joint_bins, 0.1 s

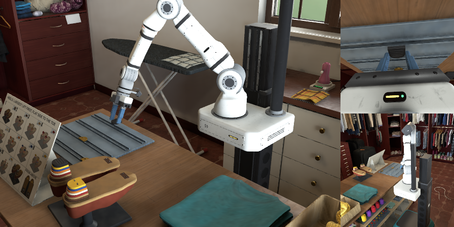R joints 58 37 116 59 25 -112, 407 -402 61, 42 0 -91, -1 100 -1, 43. Torso joints 505. Base. Camera 1305 980 806, -61 -68 -41, -74 68 -2

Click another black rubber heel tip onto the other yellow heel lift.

120 121 130 127 129 131 76 128 128 128 128
